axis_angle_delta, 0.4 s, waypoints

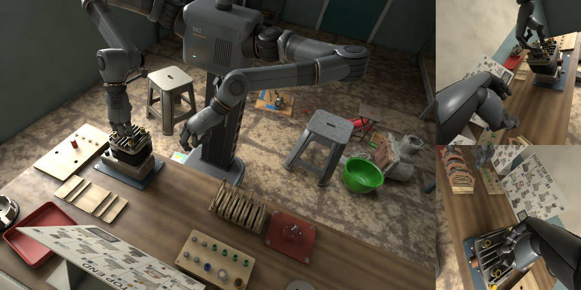R 536 -106 212, -22 -17 -96, 79 55 -28, 19, tips 17 29 124, 25 64 125, 6 64 125, -13 40 67. L 505 144 243, 0 0 -100, -83 56 0, 47, tips 17 -15 124, 26 -78 125, 6 -78 125, -13 -40 66. Base. Camera 1014 399 832, -65 -24 -72, -43 90 9

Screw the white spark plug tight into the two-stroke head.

right position: 0.0 0.1 -0.1; rotation: 0.19 0.21 -0.96 1.4; gripper: 0.3; thumb: 0.0 0.7 0.0; index: 0.0 -0.8 0.0; middle: 0.0 -0.8 0.0; ring: 0.0 0.0 0.0
left position: 0.0 0.0 0.0; gripper: 4.7; thumb: 0.0 0.0 0.0; index: 0.0 -0.1 0.0; middle: 0.0 0.0 0.0; ring: 0.0 0.0 -0.1
base: 0.0 0.0 0.0
